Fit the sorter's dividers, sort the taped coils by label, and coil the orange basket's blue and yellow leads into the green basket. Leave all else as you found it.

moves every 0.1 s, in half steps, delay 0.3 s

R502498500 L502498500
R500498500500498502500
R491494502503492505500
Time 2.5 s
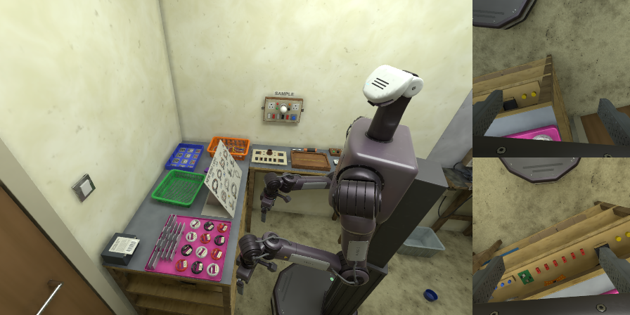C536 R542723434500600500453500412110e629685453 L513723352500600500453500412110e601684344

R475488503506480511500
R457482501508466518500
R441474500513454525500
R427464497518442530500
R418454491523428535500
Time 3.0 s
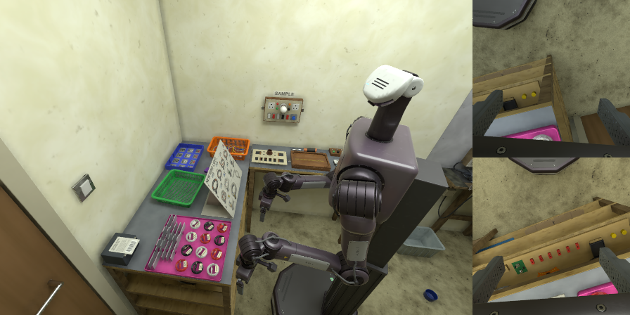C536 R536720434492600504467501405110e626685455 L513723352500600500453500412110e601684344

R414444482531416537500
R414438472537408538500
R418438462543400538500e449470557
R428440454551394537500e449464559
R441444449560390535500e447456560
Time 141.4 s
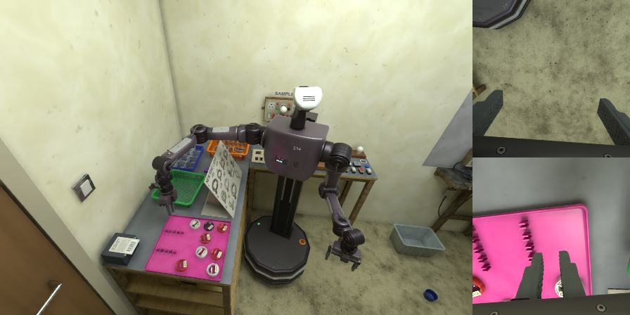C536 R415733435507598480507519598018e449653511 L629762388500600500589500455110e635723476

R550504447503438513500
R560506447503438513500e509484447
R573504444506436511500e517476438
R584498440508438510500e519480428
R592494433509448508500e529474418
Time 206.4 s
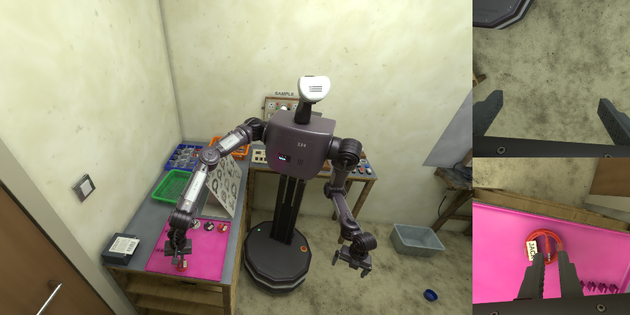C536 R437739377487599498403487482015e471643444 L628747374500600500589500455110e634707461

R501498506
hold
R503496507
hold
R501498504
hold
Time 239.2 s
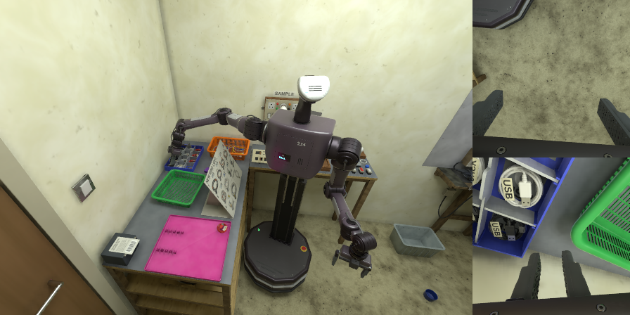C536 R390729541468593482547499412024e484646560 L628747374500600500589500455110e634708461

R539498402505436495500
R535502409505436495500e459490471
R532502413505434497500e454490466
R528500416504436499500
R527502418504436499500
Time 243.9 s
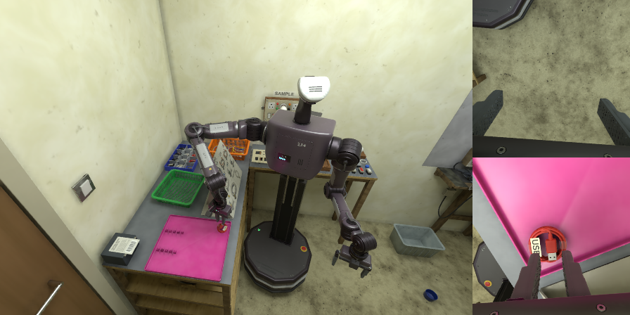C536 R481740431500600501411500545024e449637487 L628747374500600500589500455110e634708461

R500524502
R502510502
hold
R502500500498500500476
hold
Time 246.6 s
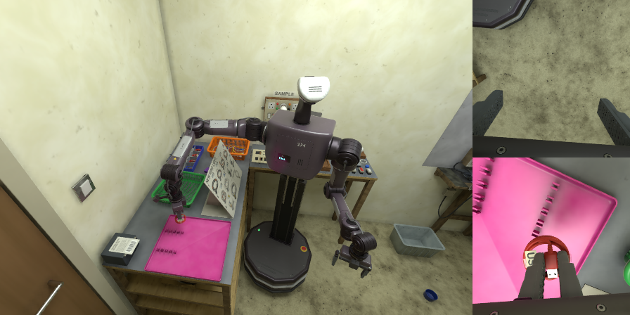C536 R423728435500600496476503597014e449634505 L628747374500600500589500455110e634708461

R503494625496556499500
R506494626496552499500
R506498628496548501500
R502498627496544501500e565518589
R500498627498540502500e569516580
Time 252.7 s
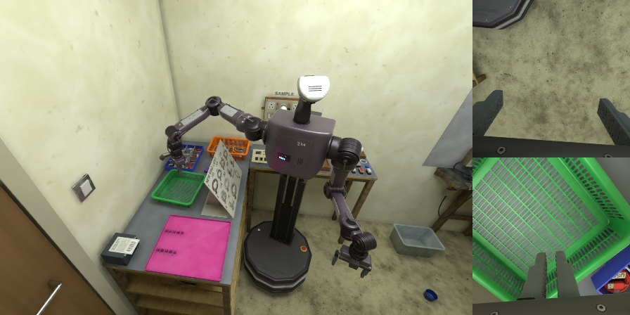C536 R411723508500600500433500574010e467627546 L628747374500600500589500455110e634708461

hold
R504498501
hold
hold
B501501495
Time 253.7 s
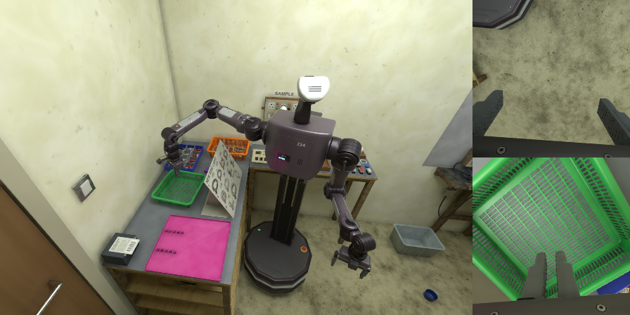C536 R411721505500600500431500573010e468628547 L624747372500600500588500452110e633708458

B509508441
B510508435
B510509430
B510510426
B511510423
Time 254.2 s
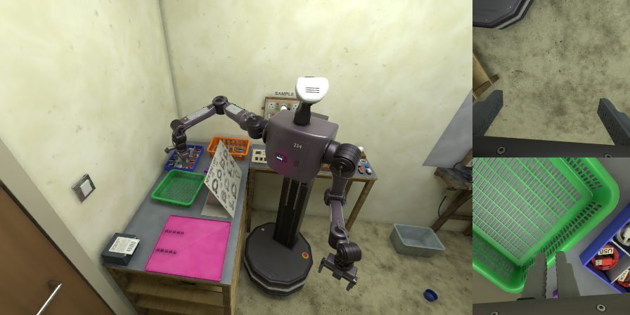C536 R419721533500600500447500585010e484628564 L602747360500600500577500436110e627708442

B512509423
B511510424
B511510425
B510509427
B510508432
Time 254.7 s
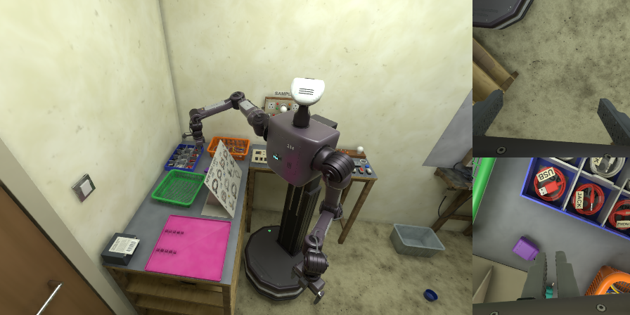C536 R440721570500600500474500596010e512628581 L566747352500600500555500417110e613708422

B509508438
B508507446
B506506453
B505505462
B504504471
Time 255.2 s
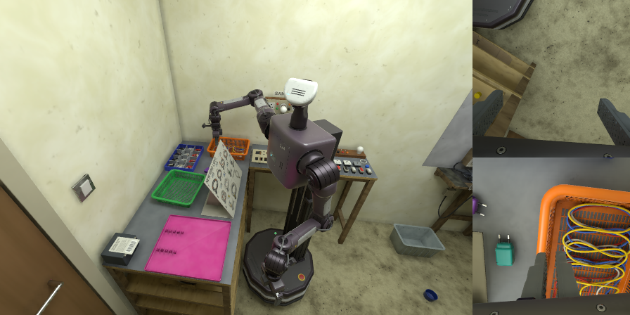C536 R471721599500600500502500600010e540628589 L530747354500600500529500404110e597708409

B503503481
B501502491
hold
hold
hold
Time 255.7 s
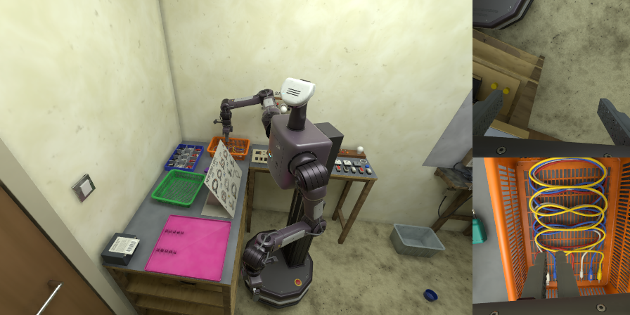C536 R483721607500600500512500599010e551628590 L518747357500600500520500402110e590708406

hold
R512500509
R528502520502500500500
R549508539505500503500
R564518554507500504500
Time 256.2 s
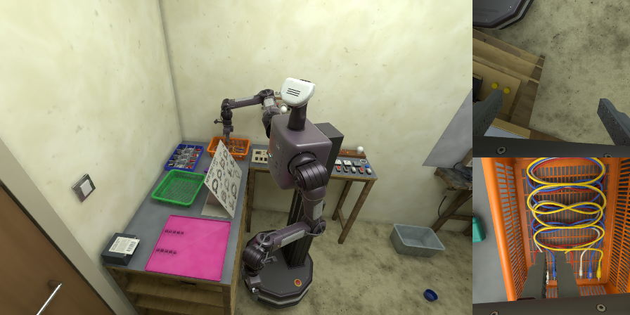C536 R483721607500600500511500599010e551628590 L518747357500600500520500402110e590708406

R576538565512502500500
R576556567515502497500e519498498
R562568554511502496500
R543572538507502497500
R528556522504500499500
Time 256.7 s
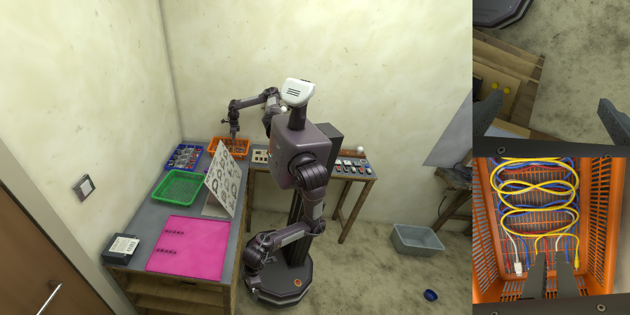C536 R499728621500600508512492599010e559624589 L518747357500600500520500402110e590708406

R516534512
R508516502
hold
hold
hold
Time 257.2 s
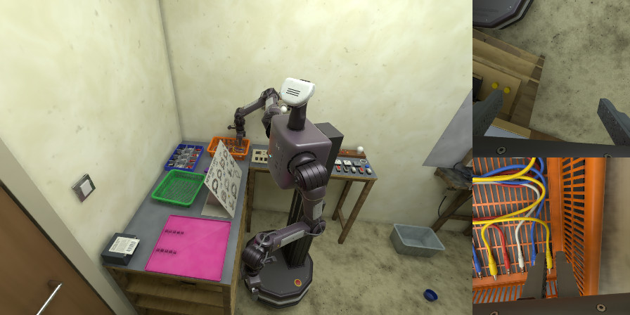C536 R508744629502599512513488598010e556627589 L518747357500600500520500402110e590708406

R501510496500504500500
R499524496500506500500
R498530498
R500528500
R502522500
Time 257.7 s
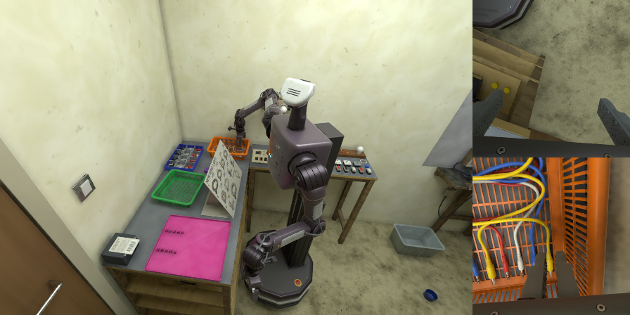C536 R508747628502599512515488598010e554628589 L518747357500600500520500402110e590708406

R502516500
hold
R504500499
R504498499500500500490
hold
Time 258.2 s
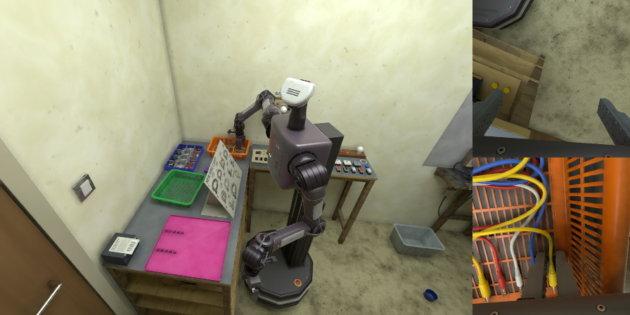C536 R507753629502599512515488598010e550630590 L518747357500600500520500402110e590708406

R502498498
hold
hold
hold
R501484496504500503500
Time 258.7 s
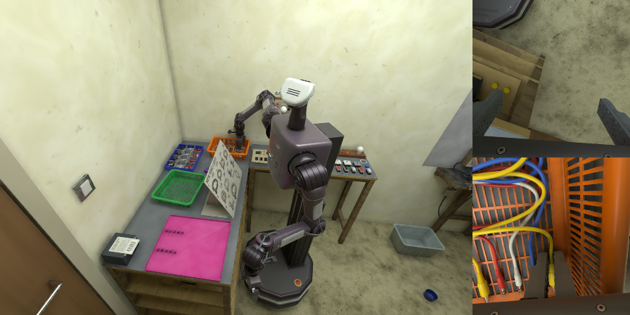C536 R508752629502599512515488598006e550630590 L518747357500600500520500402110e590708406

R501468494507500504500
R502452492510500502500e544484497
R501440486509500504500
R500430480509500506500
R499422477511500504500
R494410478514500503500
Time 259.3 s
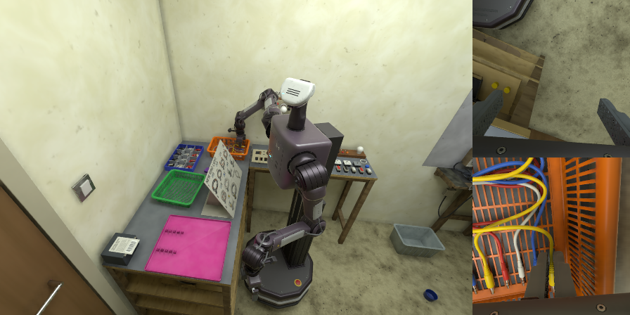C536 R507745627500598518515483597006e559626589 L518747357500600500520500402110e590708406

R489398483516500501500e542478486
R482388490518498504500e538480485
R475382495519498508500e534480485
R467380499520498512500e530482486
R460382504519498518500e525488487
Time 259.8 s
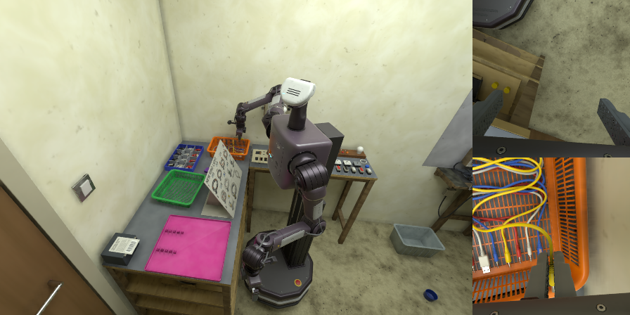C536 R505720622496595530516470594006e572618585 L518747357500600500520500402110e590708406

R453384511514496521500e520494490
R447386518511496527500e520500492
R442388523507498534500e518504493
R438392524504496540500e517512495
R434392525501496545500e517520497
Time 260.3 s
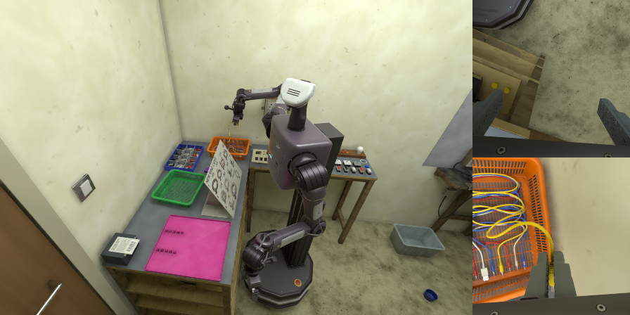C536 R494687624481587545519458589006e580615581 L518747357500600500520500402110e590708406

R430392522500496551500e516528499
R432396514499498555500e518538500
R437402507498498559500e518548500
R441410500498498561500
R444414492498498561500
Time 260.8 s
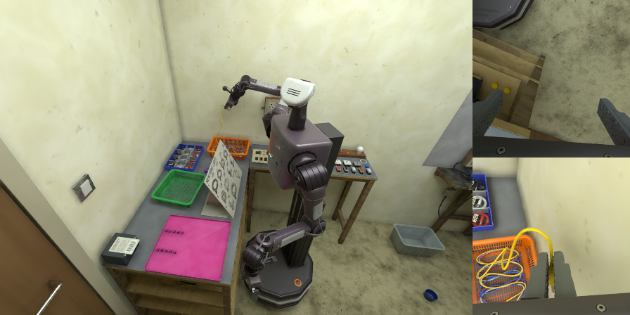C536 R475657631446570546533467589006e584621581 L518747357500600500520500402110e590708406

R446416485496498560500
R447418481494498560500
R445418472492498560500e484556507
R443416461488496559500e473552511
R437414450484494556500e458536516
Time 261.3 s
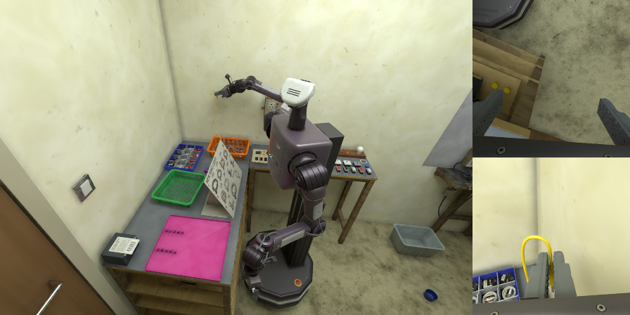C536 R458633630415531543543493590006e586635581 L518747357500600500520500402110e590708406

R435414439484494550500e447522520
R435414429481492541500e438510522
R438418424481490533500e434500521
R445424419481490523500e431492518
R449428412481488514500e427488517
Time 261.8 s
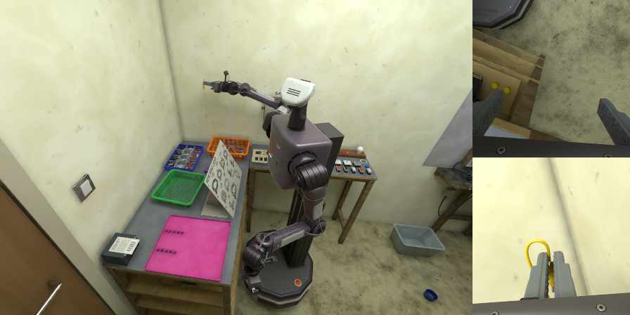C536 R440610617408490538534527590006e573644586 L518747357500600500520500402110e590708406

R454432407483486505500
R459438404485486495500
R465440403488484489500
R471444406491482486500
R477446405494478480500
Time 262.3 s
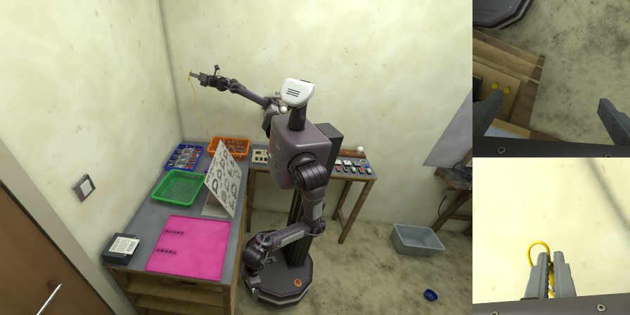C536 R424590594406483530519547586006e552639590 L518747357500600500520500402110e590708405

R480446402496474479500
R479446394500470480500e410444471
R483444386506466483500e418440464
R488440383513464488500e430442461
R492442384516466493500
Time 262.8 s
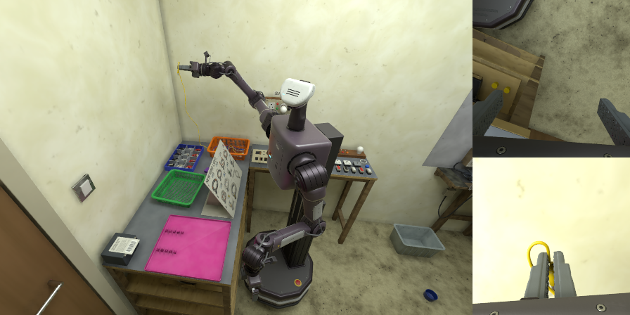C536 R415575567401500510509551585006e526627586 L518747357500600500520500402110e590708406

R497438387518468500500
R501436388523470507500
R507434389526474512500
R511436390530480512500
R513436390534484513500
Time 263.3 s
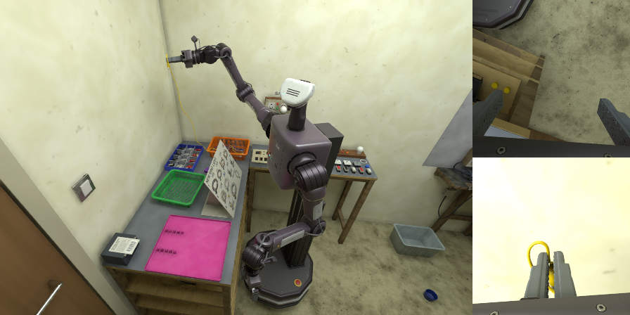C536 R412559535403509479484538591006e510612574 L518747357500600500520500402110e590708406

R516436393536488514500e481436443
R518440402536492514500
R522446415534496513500
R519462441525498509500
R511476466515500505500
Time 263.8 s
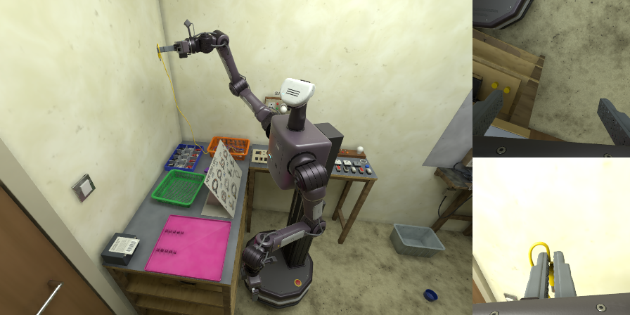C536 R414542505407508465465505594006e503596559 L518747357500600500520500402110e591708406

R505490487507500504500
hold
R504500503
hold
hold
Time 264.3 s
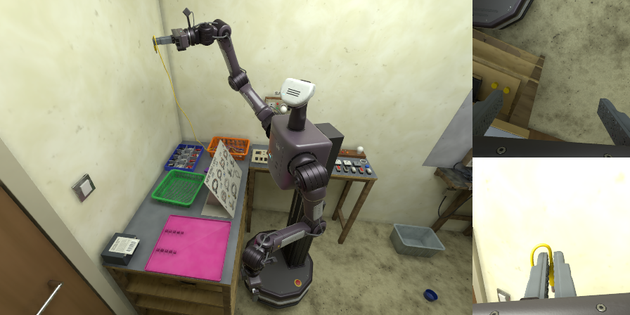C536 R416535493407508465465487593006e503589552 L518747356500600500520500402110e590708406

hold
R504498499
R506498499
hold
hold
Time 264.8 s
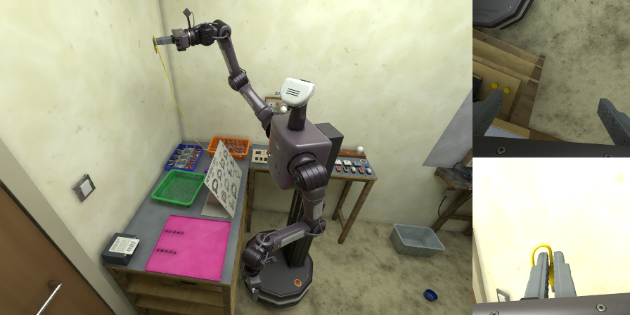C536 R416535493407508465464487593006e503590552 L518747357500600500520500402110e590708406

hold
hold
hold
hold
hold
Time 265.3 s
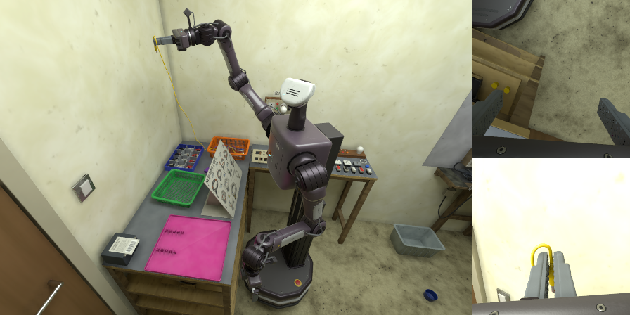C536 R417535493407508465464487593006e503590552 L518747357500600500520500402110e590708406

hold
hold
hold
hold
hold
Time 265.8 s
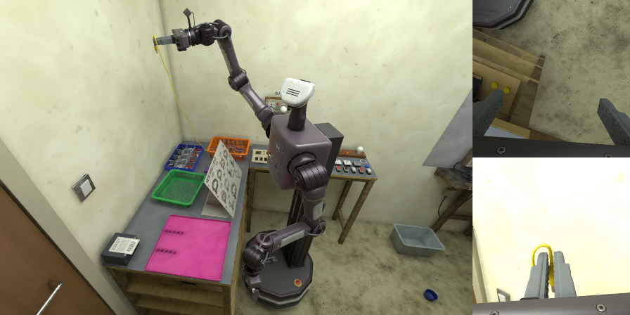C536 R417535493407508465464487593006e503590552 L518747357500600500520500402110e590708406

hold
hold
hold
hold
hold
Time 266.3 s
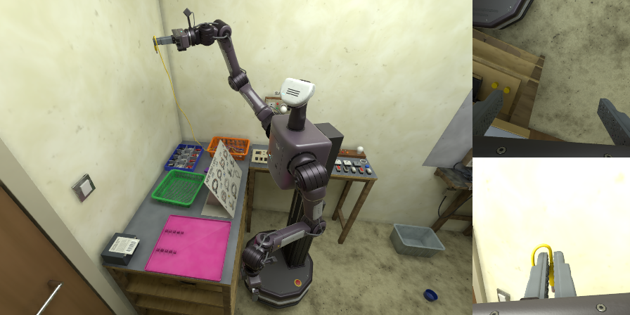C536 R417535493407508465464487593006e503590552 L518747357500600500520500402110e590708406

R504500499
R507512497502500500500
R509528494505500503500
R515552485511500506500
R523576476515500507500
R524592472513500505500
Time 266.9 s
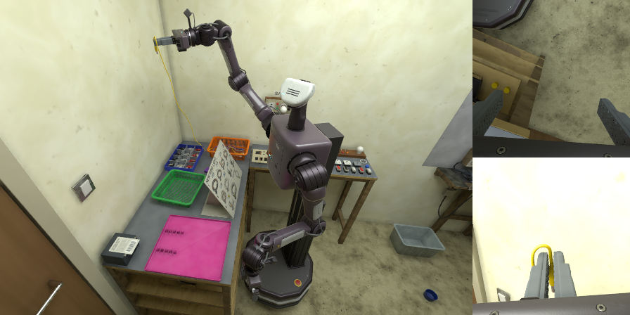C536 R417537492407508465465486592006e503592554 L518747357500600500520500402110e590708406

R523598470508500502500
R516604471499500496500
R508606471492500488500e498534520
R497606473488502481500e496526511
R493606476482504478500
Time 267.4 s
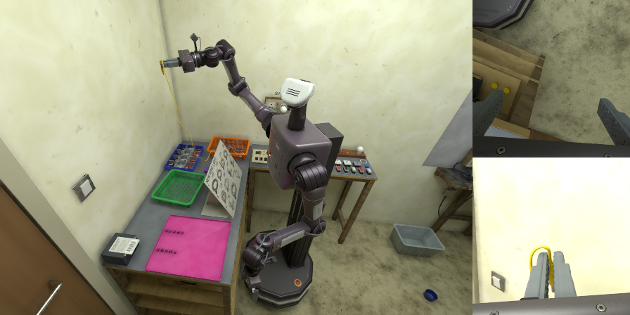C536 R422560486406507467466476591006e502604564 L518747357500600500520500402110e590708406

R488610479477506473500
R485610483476508470500
R484610488474512470500
R483610494474514468500
R477608503472518470500e487520493
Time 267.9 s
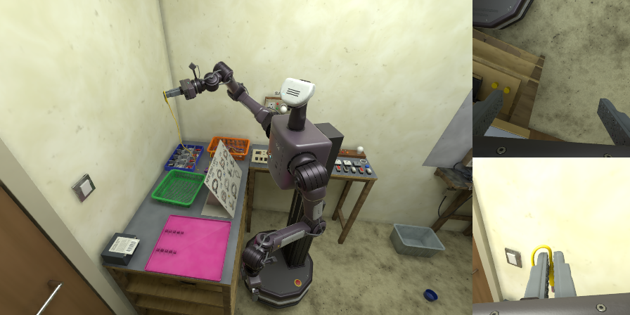C536 R420591479408521468467499594006e499612565 L518747357500600500520500402110e590708406

R469604510471522472500
R463600519471526473500
R457596528470528475500
R456594536472530478500
R457592542473534480500
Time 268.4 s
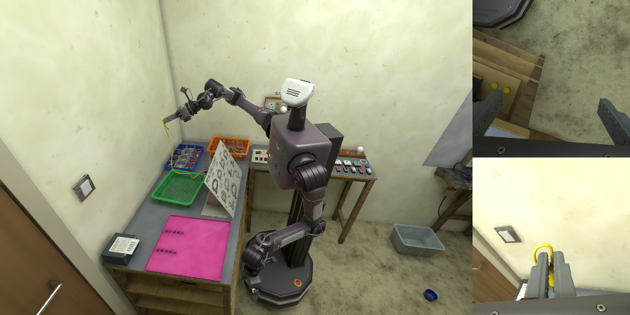C536 R412622480411539475488532594006e495619563 L518747357500600500520500402110e591708406

R462590547473534480500
R467590552475532481500
R472590557475532481500e498522502
R479590561476532479500e501518504
R488586565474530478500
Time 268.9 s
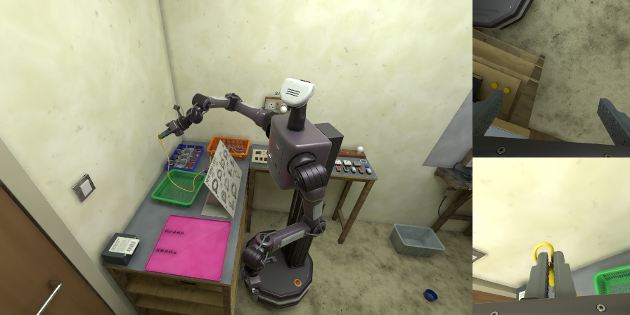C536 R400649491416553490524555580006e493628563 L518747357500600500520500402110e591708406

R497584571474530478500
R510580578474530478500
R523574576472530478500
R540572574472530478500
R556568565472530476500
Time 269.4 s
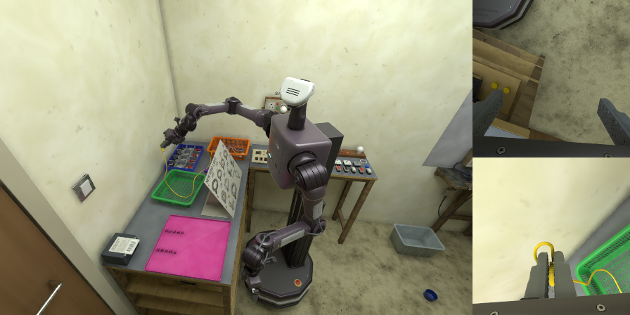C536 R396674509427568499557563553006e497634567 L518747357500600500520500402110e590707406

R571566550473530472500
R583566532472528470500
R591566503470524469500
R591564474470522467500
R580562449472522466500
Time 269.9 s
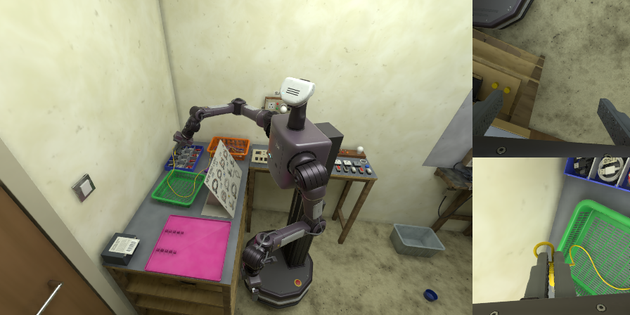C536 R410694527445583497582555515006e507638576 L518747357500600500520500402110e590707406

R568560430472520466500
R550558415476520468500e465514474
R531558408479520471500
R507554406485522474500
R489552408488526477500
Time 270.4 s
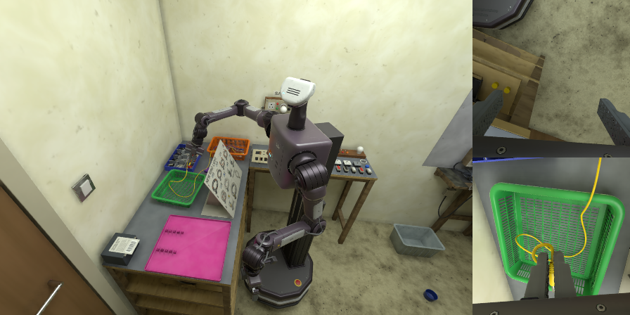C536 R431712516471594482595527484006e506642575 L518747357500600500520500402110e590708406

R468552420497528483500
R449550438506530489500
R439548461513532497500
R432548484516536499500
R433546508520536502500
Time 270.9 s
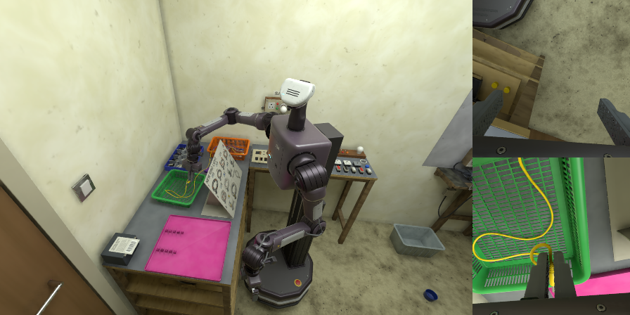C536 R428728491486596478591503459006e488650554 L518747357500600500520500402110e591708406

R441544531524536503500
R456544546524536503500
R471544549522532503500
R485536542516522501500
R496526528510516500500
